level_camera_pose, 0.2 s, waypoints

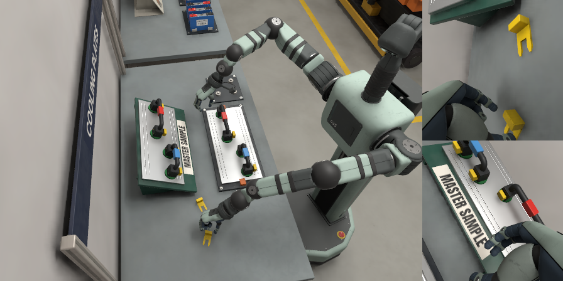R -24 1048 980, 0 100 0, -91 0 -42, 35, tips 13 15 105, 20 63 105, 5 63 106, -8 34 55. L -4 1163 457, -9 91 -41, 98 0 -21, 24, tips 12 -14 104, 12 -65 106, 5 -37 62, -9 -34 55. Base. Camera 1199, 0 80 60, 100 0 0
R494762495500600500409500458035t500500500i500500500m500500500r500500500 L499791364491591459598500479024t500500500i500500500m500500500r500500500 B500500500

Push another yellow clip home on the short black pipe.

Rr500500499 L499795364491591459598500479024t500501500i500499500
